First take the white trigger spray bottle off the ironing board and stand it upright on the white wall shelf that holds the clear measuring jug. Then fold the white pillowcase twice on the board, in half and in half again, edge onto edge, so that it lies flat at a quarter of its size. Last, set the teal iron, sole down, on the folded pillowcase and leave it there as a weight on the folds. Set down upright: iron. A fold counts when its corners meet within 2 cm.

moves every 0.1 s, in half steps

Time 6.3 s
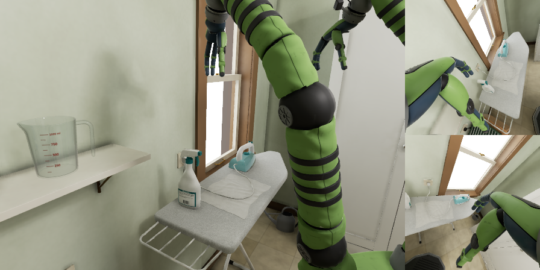C516 R610500469500600500479500598118t515472641i523610644m506610644e670518417 L510506443500600500521500402118t515527641i523390644m506390644e552520369

R504498499 L504498499m500501500
L501506504500502502500t500495502i500506500m500506500
L498516512503506504500t500489502i500512500m500512500
L492536526506512509500t500489502i500512500m500512500
L486556541510518515500t500492503i500512500m500512500
L480578554513524520500t500490500i500512500m500512500
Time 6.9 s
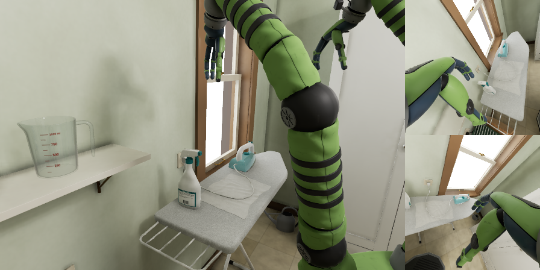C516 R610500469500600500479500598118t515472641i523610644m506610644e670518417 L509510446497600502516503401097t515516644i523404644m506404644e553521366

L474594565516528522500t500492499i500512500m500512500
L471604572516530526500i500512500m500512500
L470608576516532526500t500495500i500505500m500505500
L470612578519534527500t500492499i500505500m500505500
R504500499 L470612578519534527500t500491500i500503500m500503500
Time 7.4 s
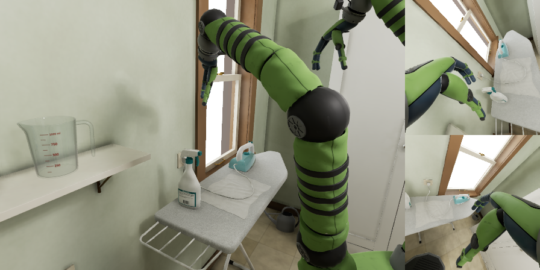C516 R610500469500600500479500598118t515472641i523610644m506610644e670518417 L502530460482597514495513401072t515506644i523419644m506418644e553523358

L470612576519534527500t500493501i500503500m500503500
L468612576519534527500t500497500
L468612576519534527500t500497500
L466614578518534525500t500501500i500501500
L468614578518532525500t500495501i500504499m500502499
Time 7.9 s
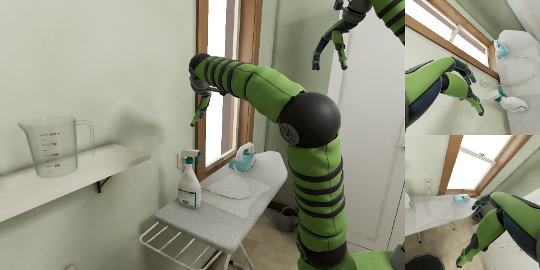C516 R610500469500600500479500598118t515472641i523610644m506610644e670518417 L495551476471591531469522407063t515500645i523421644m506421644e548525358

L466614576519532527500t500497500i500501500m500501500
L469606572516530526500t500496501i500502500m500501500
L470598566516528526500t499500500i500498501m500499501
L474582555513524520500t500501500i500498500m500499500
L480562542511520516500
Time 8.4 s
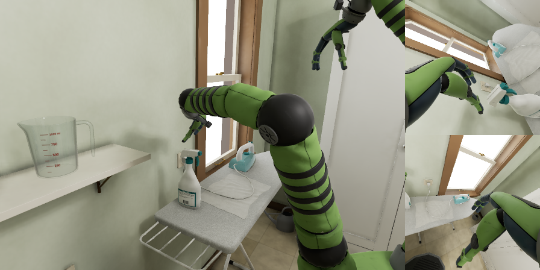C516 R610500469500600500479500598118t515472641i523610644m506610644e670518417 L488571491465581546448524418059t515496646i523422644m506422644e540526365

L488538526
L496520513
hold
hold
hold
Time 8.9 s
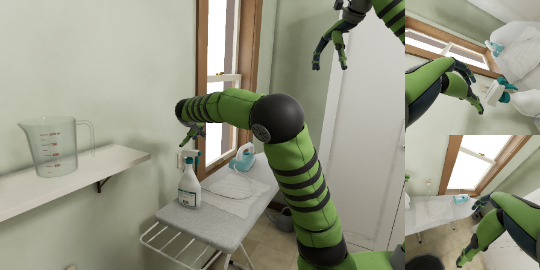C516 R611500469500600500479500598118t515472641i523610644m506610644e670518417 L486577495464578551443524422061t515497646i523421644m506421644e538526368

hold
hold
hold
L504496497
L506494497
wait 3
L502500500
L504510499
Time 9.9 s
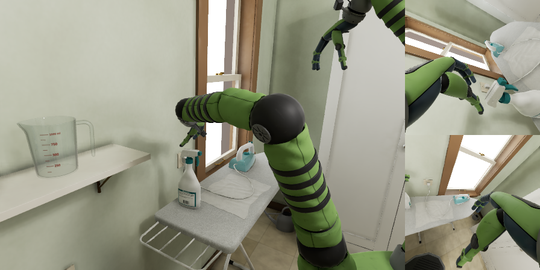C516 R610500469500600500479500598118t515472641i523610644m506610644e670518417 L486576495464578551443524422061t515497646i523421644m506421644e538526367

L506522497t500492501i500505499m500503499
L508538497500498502500t500499500i500502500m500502500
L509550494t500496501i500503500
L507560495t500485502i499510499m500506500
L506560497t500498500i500501500m500501500
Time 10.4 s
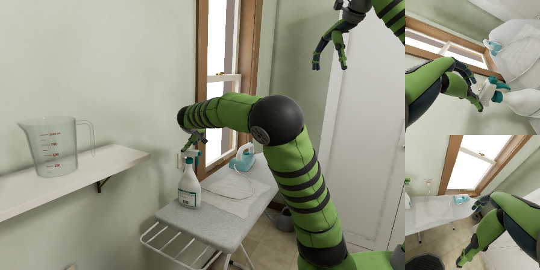C516 R611500469500600500479500598118t515472641i523610644m506610644e670518417 L487584494463578550443524421048t515489647i523427643m506425643e537527367

L504552497t500490501i500506499m500504499
L504542499t500508498i501495501m500499500
L504526497
hold
Li500499500
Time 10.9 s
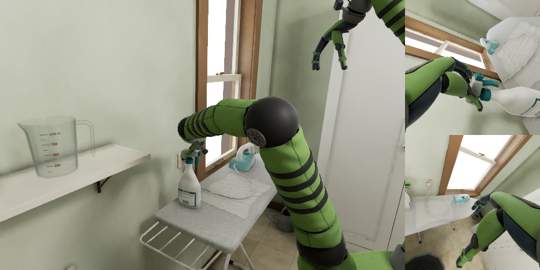C516 R610500469500600500479500598118t515472641i523610644m506610644e670518417 L487592494463578550443524421050t515491646i523426644m506426643e535528367

hold
L502498500
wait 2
Lt500497500i500503500m500502500
Lt500495500i500505500m500504500
Lt500495500i500505500m500504500
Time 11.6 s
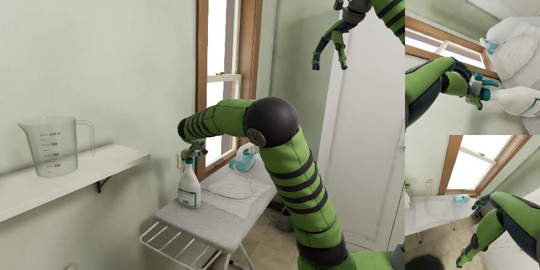C516 R611500469500600500479500598118t515472641i523610644m506610644e670518417 L487592494463578550443524421043t515487646i523430644m506429643e535528367

Lt499495500i500505500m500504500
Lt499495500i500505500m500504500
Lt500501500i500505500m500504500
Lt500502500i500505500m500504500
Li500505500m500504500
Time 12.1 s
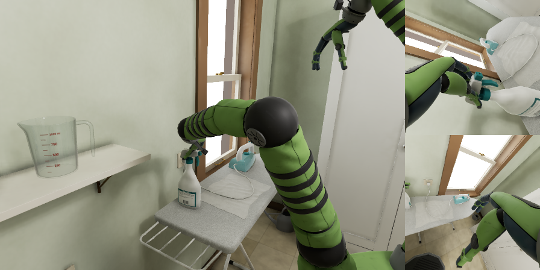C516 R610500469500600500479500598118t515472641i523610644m506610644e670518417 L487592494463578550443524421034t515485646i523437644m506435643e535528367

Li500505500m500504500
Li500505500m500504500
Li499500500m500504501
Lm500504501
Li500502499m501500500
Lt501487501i499510497m500503498
Lt501473501i498517494m500507496
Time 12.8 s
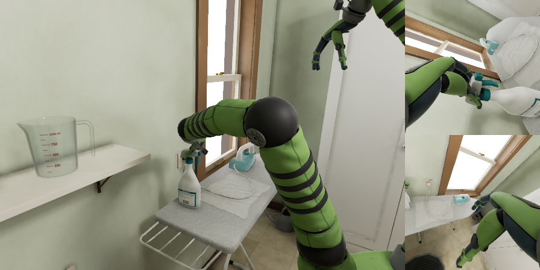C516 R611500469500600500479500598118t515472641i523610644m506610644e670518417 L487592494463578550443524421029t515484647i523441644m506440644e535528367

Lt502463498i497521491m499511495
Lt502468498i497522491
Lt501470497i496524490m500513494
L502494500t501471497
L502484500i496525489
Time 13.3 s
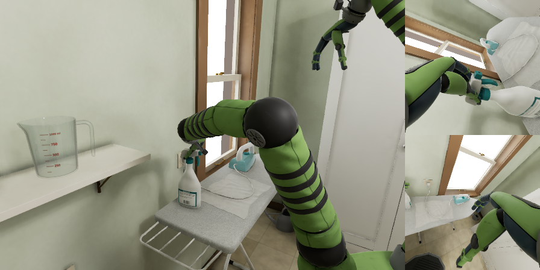C516 R610500469500600500479500598118t515472641i523610644m506610644e670518417 L487592494463578551443524421022t516477648i522440644m506440644e535528367

L502472500
L504452499
L504436497
L506434497
L503442495
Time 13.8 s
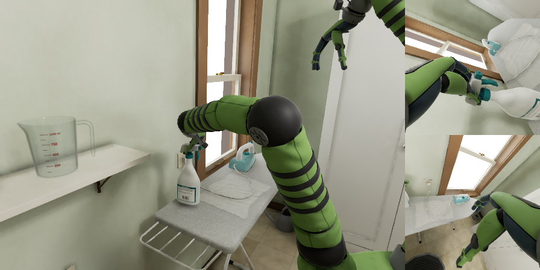C516 R610500469500600500479500598118t515472641i523610644m506610644e670518417 L487585494463578551443524421022t515478648i522441644m507440644e536527367

L505460495
L504476497
hold
hold
Lt501470497i497523490m499512495
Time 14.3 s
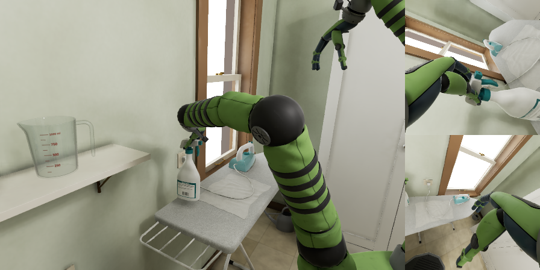C516 R610500469500600500479500598118t515472641i523610644m506610644e670518417 L487581494463578550443524421022t515478648i522441644m507440644e537527366

hold
L504490497
L503478491
L500460486
L498432476
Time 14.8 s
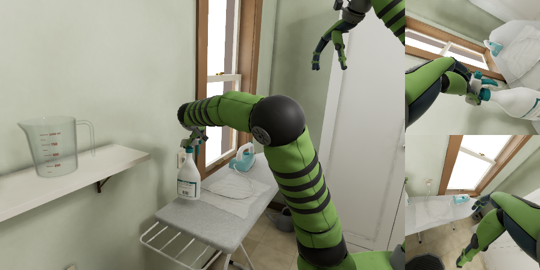C516 R610500469500600500479500598118t515472641i523610644m506610644e670518417 L487579494463578551443524421022t515478648i522441645m506440644e538527365

L495406466
L493382457500496500500
L489368447500492500500
L488364435500484500500
L486366423500478500500
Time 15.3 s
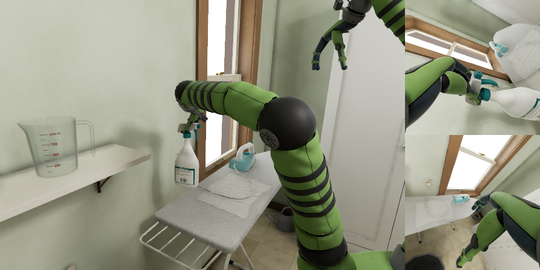C516 R610500469500600500479500598118t515472641i523610644m506610644e670518417 L485559486462578549446524420022t515478648i522441645m506440644e541527360

L484374413502468500500
L483380406502462500500
L482388404502456500500
L482394402502452500500
L482402404502450500500
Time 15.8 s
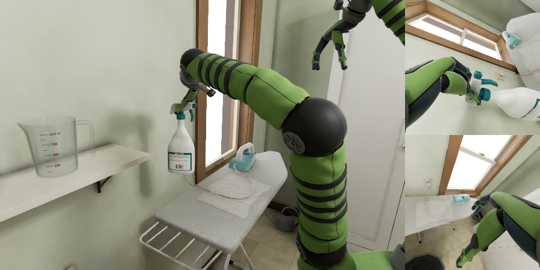C516 R610500469500600500479500598118t515472641i523610644m506610644e670518417 L480537468451578539467525409022t515478648i522441644m506440644e550526351

L483408406502450500500
L483412408502450502500
L483414408502452502500
L481414408502450502500
L481412408504450499500
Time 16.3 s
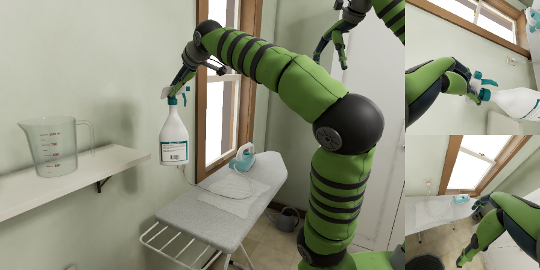C516 R611500469500600500479500598118t515472641i523610644m506610644e670518417 L475521449441577523498527404022t515478648i522441644m506440644e562524349

L479414410502450500500
L474416413502452500500
L455420422502452500500
L431426434502454502500
L403444463502462502500
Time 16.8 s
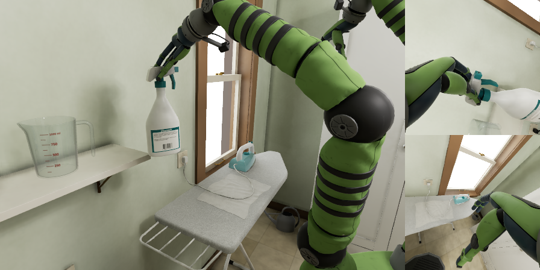C516 R611500469500600500479500598118t515472641i523610644m506610644e670518417 L468506432437578504529528409022t515478648i522441644m506440644e568520355

L381464493500474502500
L370486521
L366498538500492502500
L373504543
L387506541
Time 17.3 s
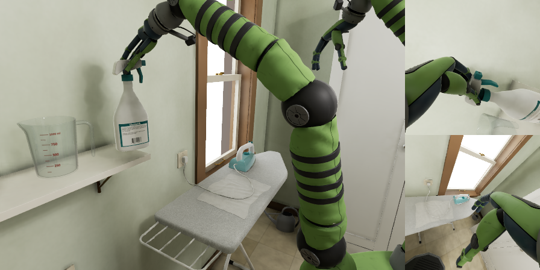C516 R610500469500600500479500598118t515472641i523610644m506610644e670518417 L443503434437578497539529413022t514478648i522441645m506440644e552520373

L410510533
L437512524
L464518514
L483522507
L494526501
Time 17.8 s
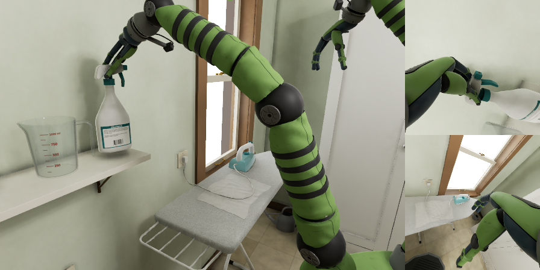C516 R610500469500600500479500598118t515472641i523610644m506610644e670518417 L429507439436577497540529413022t514478648i522441645m506440644e543522383

L500526500
L504516497
L506506497
hold
L506496499
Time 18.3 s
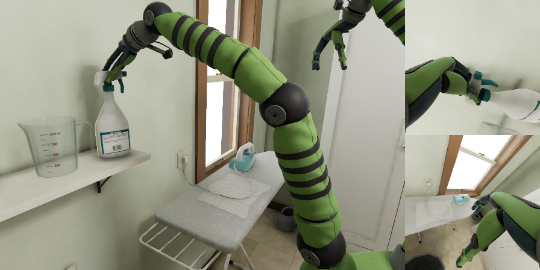C516 R610500469500600500479500598118t515472641i523610644m506610644e670518417 L429511439436577497539529413022t514478648i522441645m506440644e545521380

hold
hold
L504496499
L504498497
hold
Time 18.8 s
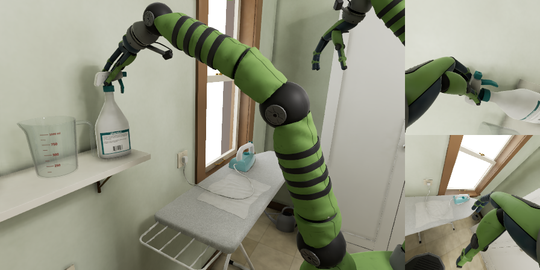C516 R610500469500600500479500598118t515472641i523610644m506610644e670518417 L429512439436577497539529413022t514478648i522441645m506440644e545521380

L504502497t501478499i498517493m500509495
Lt500493500i500506498m500503499
Lt500501500i500499500m500499500
Lt500501500m500499500
Lt500502500i499499500m500499500
Lt500502500i499498499m500498499
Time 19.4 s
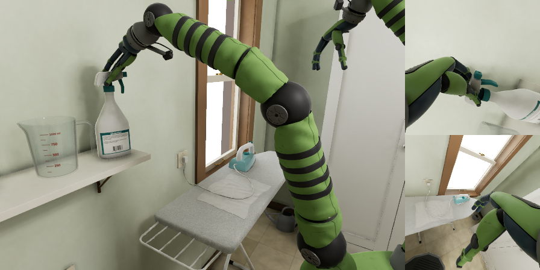C516 R611500469500600500479500598118t515472641i523610644m506610644e670518417 L429512439436577497539529413027t514480647i523439645m506438645e545521380

Lt500506500i500493499m500493499
Lt501514498i500487499m500488499
Lt501519497i501487500m500488500
Lt501517497
Lt500505499
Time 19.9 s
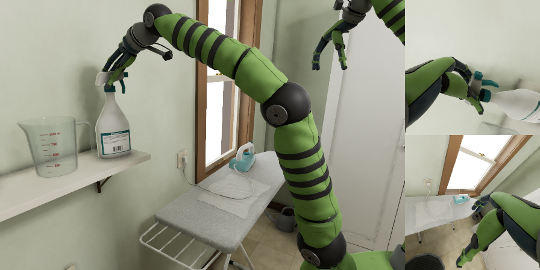C516 R610500469500600500479500598118t515472641i523610644m506610644e670518417 L429512439436577497539529413061t515500645i523424644m506424644e545521380

Lt500496501
Lt500493501
hold
L504494499
L512484496
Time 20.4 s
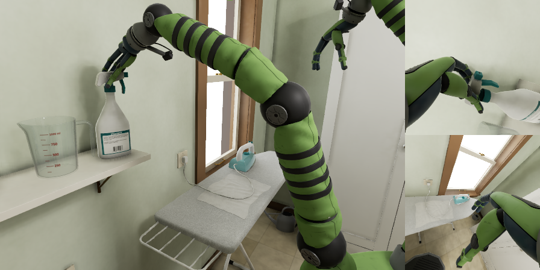C516 R611500469500600500479500598118t515472641i523610644m506610644e670518417 L429512439436577497539529413056t515495646i523423644m506424644e545521380

L521470493
L540450485
L559434478
L586436468
L611450460
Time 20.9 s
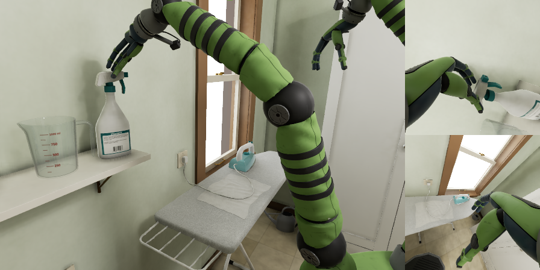C516 R610500469500600500479500598118t515472641i523610644m506610644e670518417 L436504437436577497539529413056t515495646i523423644m506424644e547521378

L628474455e587486413
L636490452e602492405
L632502454
L621506460
L596506470
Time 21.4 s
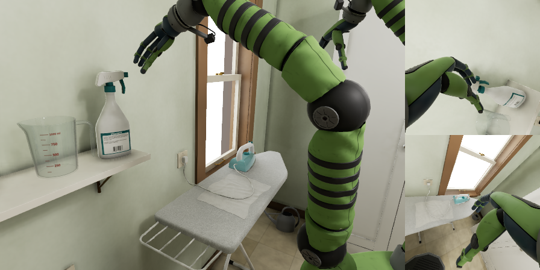C516 R611500469500600500479500598118t515472641i523610644m506610644e670518417 L460501428436577497539529413056t515495646i523423644m506424644e565519361

L571504478
L544502487
hold
hold
hold
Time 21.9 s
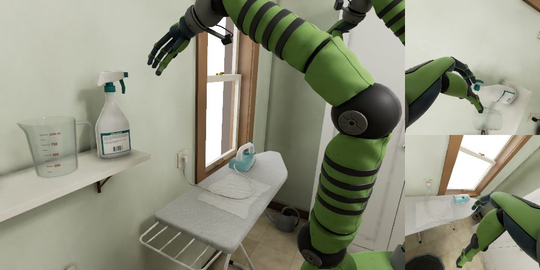C516 R611500469500600500479500598118t515472641i523610644m506610644e670518417 L469502425436577497539529413056t515495646i523423644m506424644e572520355

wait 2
Lt499504500i499495500m500505497
Lt499514500i497484502m499523486
Lt500523498i494474501m499537463
Lt501523497i493474499m500534446
Lt501520495i495483498m501518461
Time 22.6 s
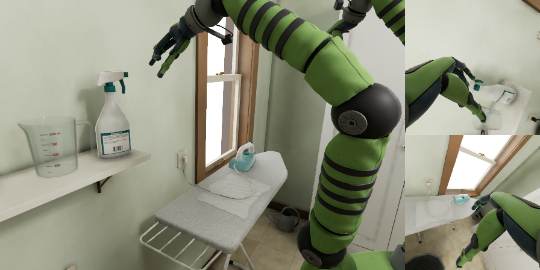C516 R611500469500600500479500598118t515472641i523610644m506610644e670518417 L469502425436577497539529413071t515515645i517397645m505462605e572520355

hold
Lm501501492
Lm501500493
hold
Ri499500500m499492500 Lt500501500
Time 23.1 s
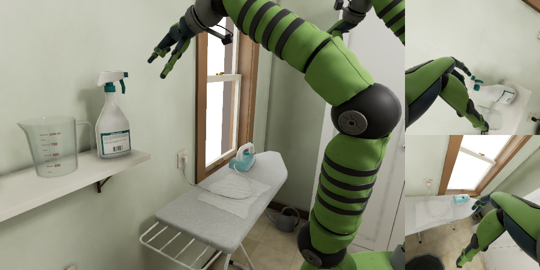C516 R611500469500600500479500598118t515472641i523610644m506610644e670518417 L469502425436577497539529413084t515527641i515390644m507467581e572520355

Ri496500500m498462493
Ri494500500m499436469
Ri494500500m501438444
Ri496500500m502465449
hold
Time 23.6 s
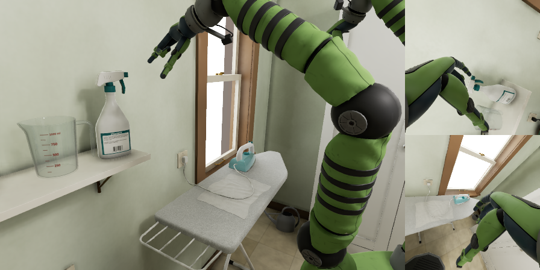C516 R611500469500600500479500598086t515472641i516610644m506535591e670518417 L469502425436577497540529413084t515528641i515390644m507467581e572520355

Rm501498490
hold
R502502500t500503501i500497500 L504500501t500495502i500503500
R496512501500498500500t500508502i500491500 L508508509501500496500t500489502i500508500
R488528500502496498500t500511502i500488500 L513522518503498493500t499488504i500511500
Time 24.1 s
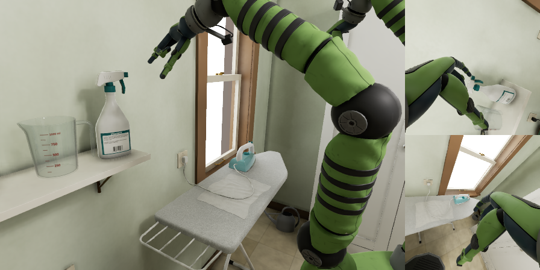C516 R610501469500600500479500598079t515476642i515606644m507533581e670518416 L469503426437577497540529413077t515522643i515394644m507467581e572520355

R474552500501492496500t500510503i500488500 L524544535506496487500t499489501i500511500
R462576500503488493500t500512500i500488500 L532564548507492483500t500490500i500511500
R449598500503484493500i500488500 L540582562510490476500t500487500i500511500
R443612499505482491500t500506499i500488500 L546596572510488472500t500495499i500511499
R437622498505482491500t500506501i500488500 L549602577511488470500t500496500i500511500
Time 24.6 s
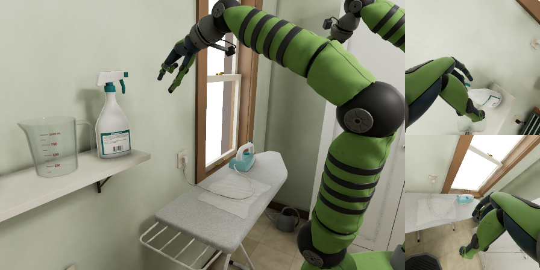C516 R603515470505600502471500596055t515490646i515586644m507533581e677516411 L475515435447585498547528416052t515507647i515412644m507467581e575519356

R435626498505480491500i500488500 L549606577511488470500t500496498i500512500
R435628498505480491500t500509499i500488500 L549608577513488469500t500493499i500512500
R435628498503480491500t500506500i500488500 L547610578513488469500t500493501i500512500
R435628498503480491500t500510501i500494500 L545612578513490469500t500489501i500512500
R435626500505480491500t500512502i500495500e471506486 L541614576511490470500t500488501i500505500
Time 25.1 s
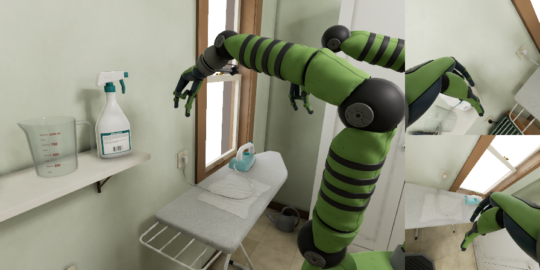C516 R590539470511599505459500591035t516501645i515568644m507534581e679516409 L485537450465593502559524423035t515499645i515432644m507466580e577518360

R435628500505480491500t499512501i500497500e463508486 L536616575511490470500t500488501i500504500
R435626500505480491500t499512501 L534618573512488472500t499488501
R435628498503482491500t499502500i500497499m500499499 L530618572512488472500t499498500i500505499m500501499
R435626498503482491500t499502500i500495499m500499497 L528620572512488472500t498498500i500501500m500502501
R435628498505482491500t499504500i499500500m500498500 L524622571512490472500t498495500
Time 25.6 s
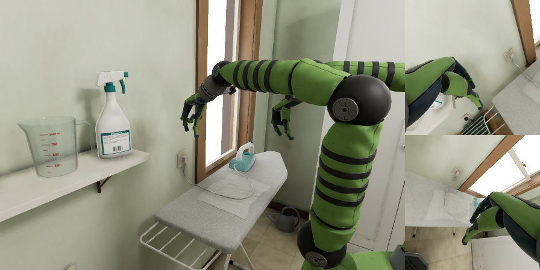C516 R577564470517598509448501585023t516511646i515563643m506535580e670518407 L491560465483598507569517429023t516489646i515437643m507465580e574517366

R435626500505480491500t499505500i500502501 L521624569512490474500t499495500
R435628500505480491500t499505500 L517626568512490474500t499495500
R435628498503480491500t498502500i500498499 L515626568512490474500t499498500i500502499m500502500
R435628500503480491500t498503500i500496499m500499497 L513626567510490474500t498497500i500503499m500502497
R435628498503480491500t499501500i500499500m500499501 L513628567510490474500t498499500i500499500m500502501
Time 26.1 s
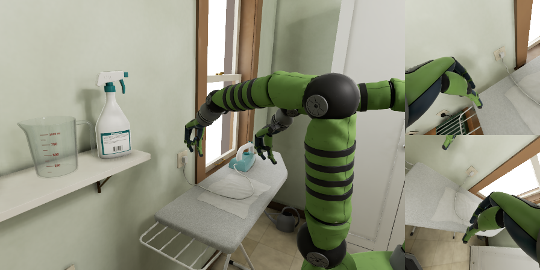C516 R564589470522596514437503578019t516515647i515562643m506535580e657523407 L495585479500599513576509435019t516486646i515438643m506465580e564517374

R435626500505482491500t499504501i500498500m500499499 L511628567510490474500t499496501i501502500m500501499
R437626500505482491500t499502500i500503501m500499501 L511628565510490476500i500501500m500501497
R441622501503484491500e417548499 L511628565512490476500t499496500m500500496
R446616503503484493500 L512628563510490476500m501500496
R452606506501488496500 L514622559511492478500t499500499i500497500m501501502
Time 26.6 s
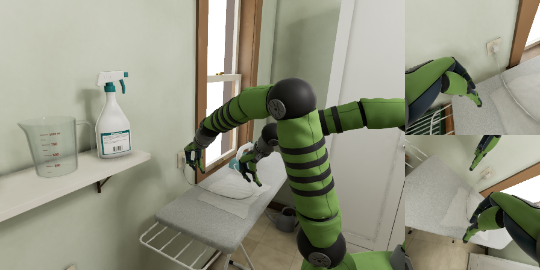C516 R552613471527594519429506570019t516515647i515564644m506535580e641531407 L497610492515597520581499441016t516483647i515439643m506464578e548520385

R459598507502490498500 L515614554509492482500i500497501m500502503
R465592510 L516604546506494487500m500502503
R467588511502496500500 L517596540505496491500t498499500m500501501
R472586515 L518590534m500501501e438538544
R474584516 L519586529
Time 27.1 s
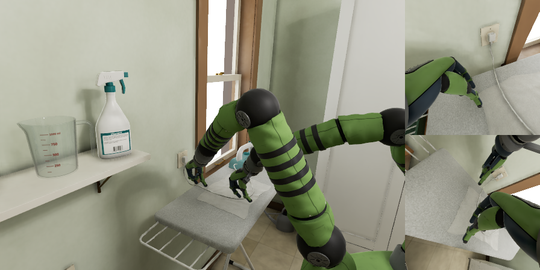C516 R544631473527594522426506567020t516515647i515565644m506535580e630540408 L500630502523594524582494444018t516484647i515436644m506465579e533527395

R478572514 L518574521
R483556509 L515556516
R491534506 L512534510502500500500
hold
hold
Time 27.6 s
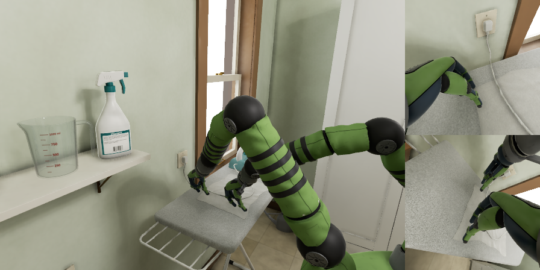C516 R541642475527594522426506567020t516515647i515565644m506535580e624546409 L502641505524594525582494444018t516484647i515436644m506465579e527531401

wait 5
R504496497 L500498498
hold
hold
hold
R504510497 L502510498
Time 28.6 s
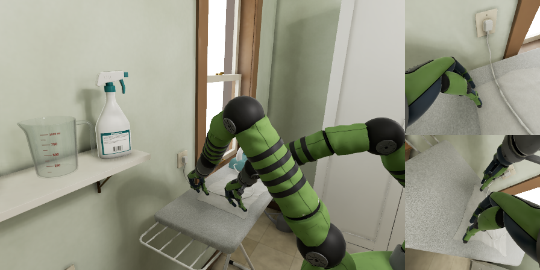C516 R541642475527594522426506567020t516515647i515565644m506535580e624546409 L502642505524594525583494444018t516484647i515436644m506465579e527531401

R504524497 L502524500
R506536497 L504536499
R504540499 L504540499
R504536499 L504536499
R504530499 L504530497
